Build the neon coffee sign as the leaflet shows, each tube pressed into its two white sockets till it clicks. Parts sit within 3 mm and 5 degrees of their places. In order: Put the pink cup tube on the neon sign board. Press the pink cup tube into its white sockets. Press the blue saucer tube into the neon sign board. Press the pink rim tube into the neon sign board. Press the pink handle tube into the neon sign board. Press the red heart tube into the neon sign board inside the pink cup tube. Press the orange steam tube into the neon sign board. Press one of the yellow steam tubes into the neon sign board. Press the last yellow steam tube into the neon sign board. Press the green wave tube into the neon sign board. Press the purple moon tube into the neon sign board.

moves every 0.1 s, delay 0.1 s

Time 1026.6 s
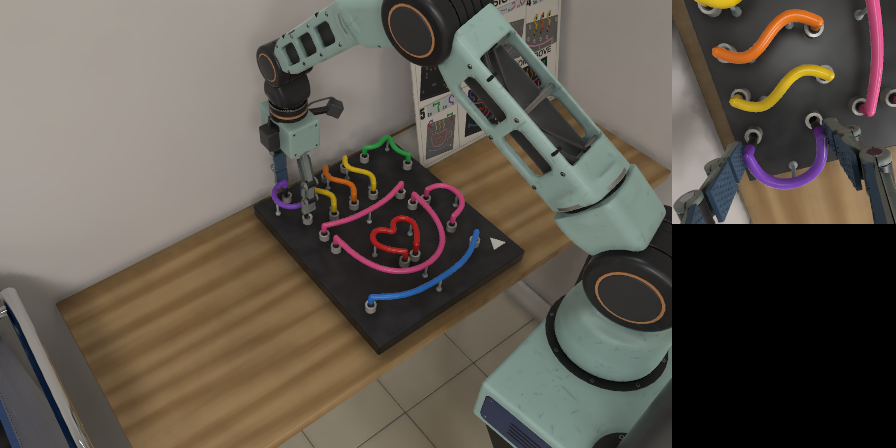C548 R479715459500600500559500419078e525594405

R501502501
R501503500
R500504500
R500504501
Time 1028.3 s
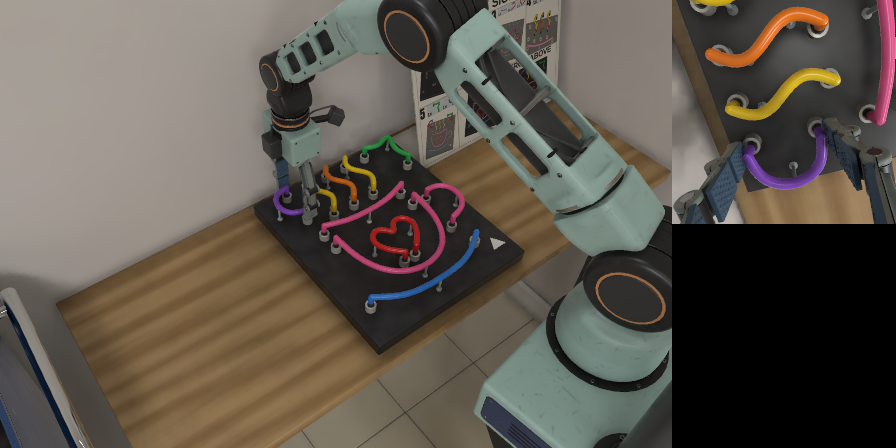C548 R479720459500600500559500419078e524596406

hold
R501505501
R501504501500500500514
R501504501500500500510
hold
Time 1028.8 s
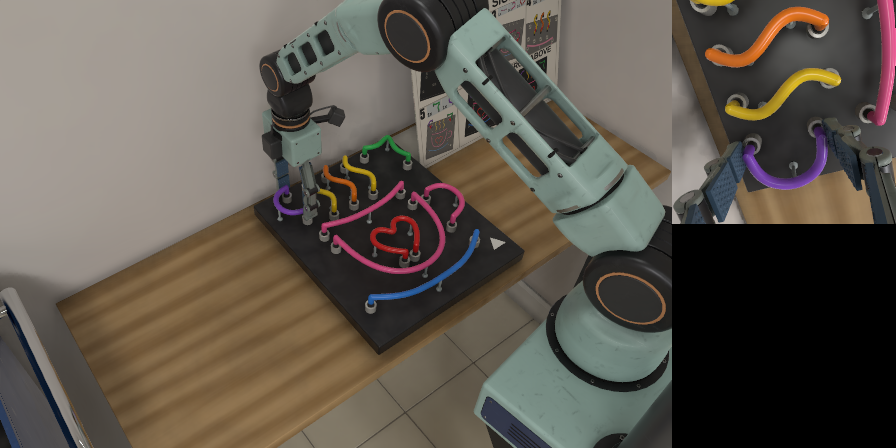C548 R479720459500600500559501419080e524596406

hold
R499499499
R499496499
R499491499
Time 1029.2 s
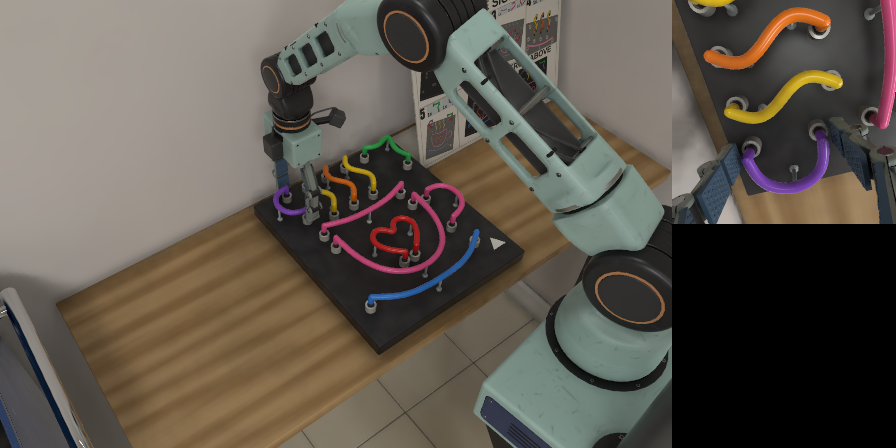C548 R479721459499600500559501419089e524596407

R500485501
R500482502
R500479501
R499479500
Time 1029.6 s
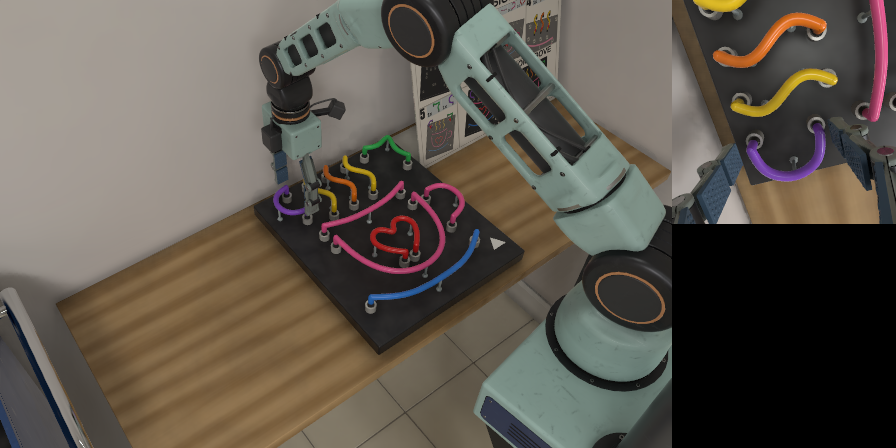C548 R479715460499600501559501419089e525594405

R500487500
hold
hold
hold
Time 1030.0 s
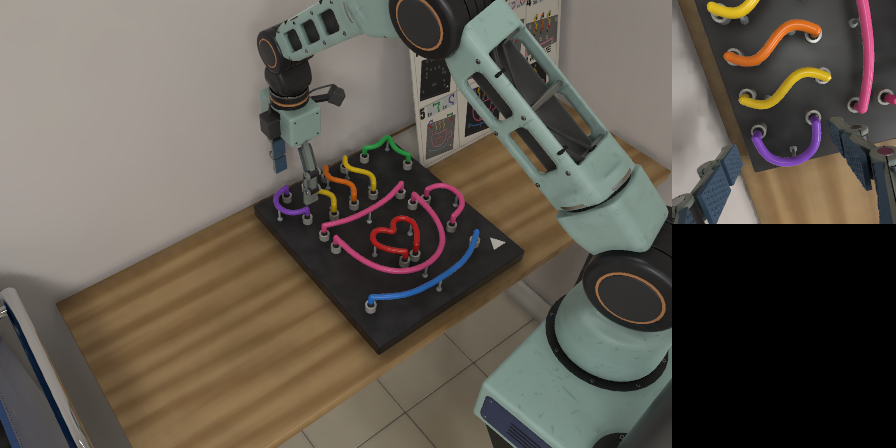C548 R479709460499600501559501419089e527591404

R503492497500500500504
R507483492500500500512
R511473486e515476488
R515468483500500500514
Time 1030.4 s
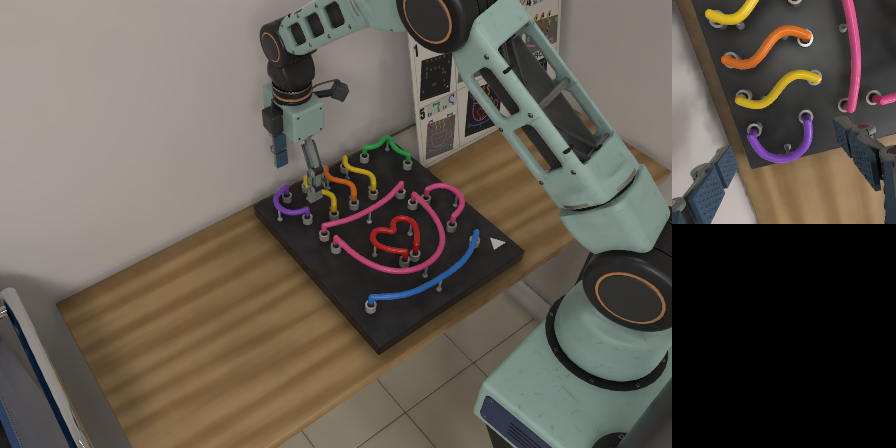C548 R481704457499600501559501419101e529588402

R518468480
R519472476499500499516
R520474473
R521475472500500499516
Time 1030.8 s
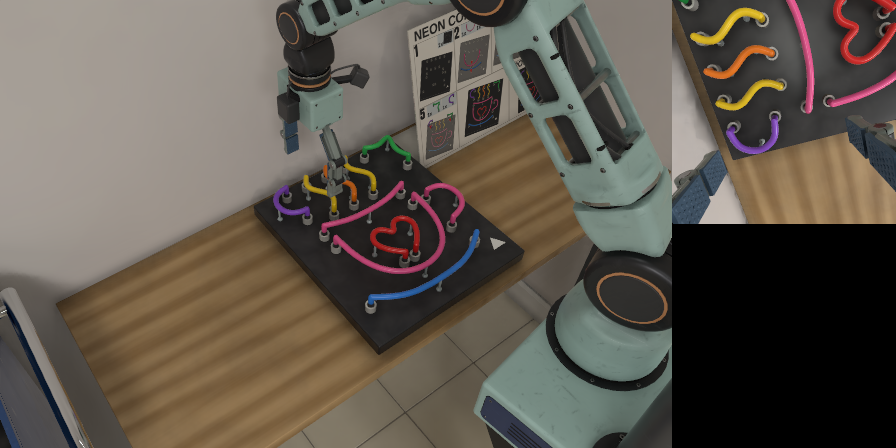C548 R489691448499600501559501419122e538575394

R523476471
R524480473499500499510
R521485477
R515490483
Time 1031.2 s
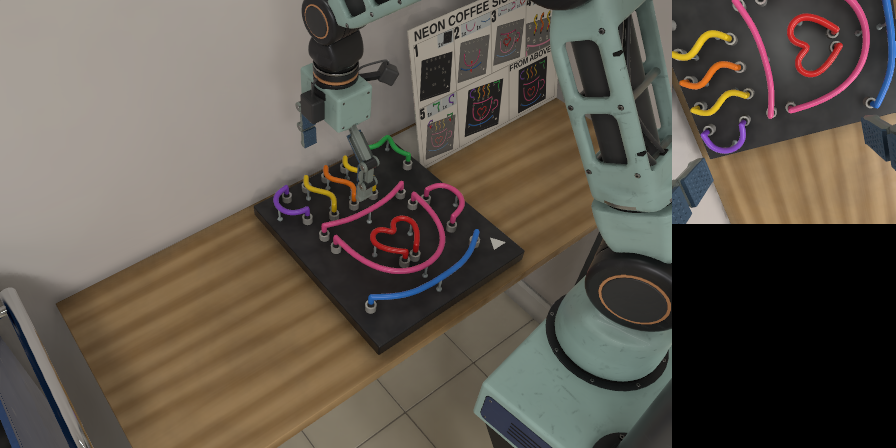C548 R499681436499600501559501419138e549565383

R507496491
R502499497
hold
hold
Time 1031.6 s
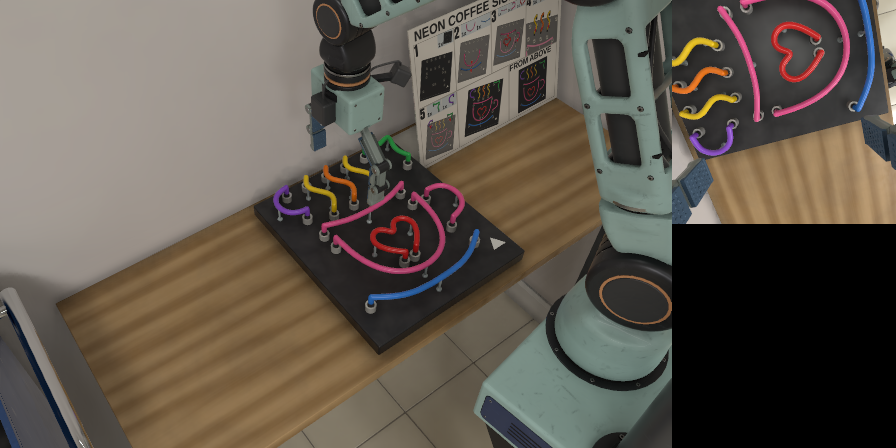C548 R502680432500600501559501419138e553562379

hold
hold
hold
hold
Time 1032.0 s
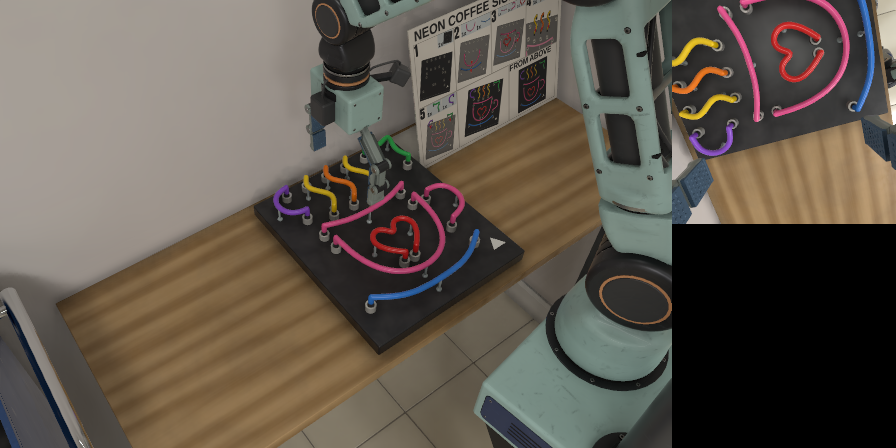C548 R502680432500600500559500419138e553562380

hold
hold
hold
hold
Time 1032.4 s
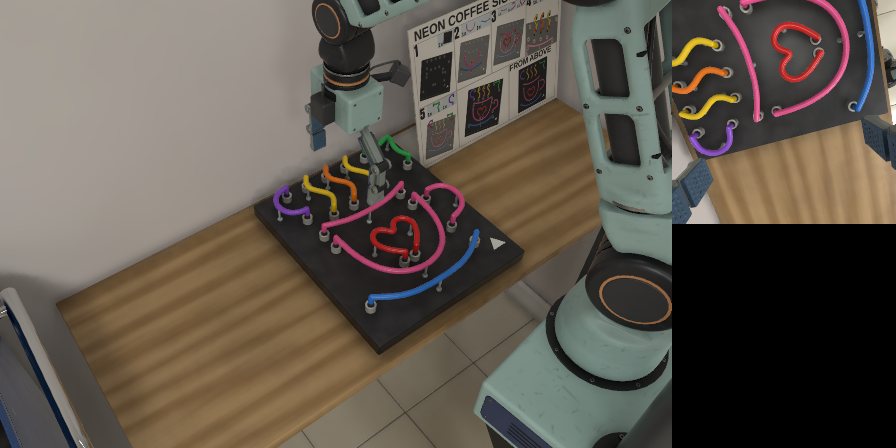C548 R502680432500600500559500419138e553562380

done
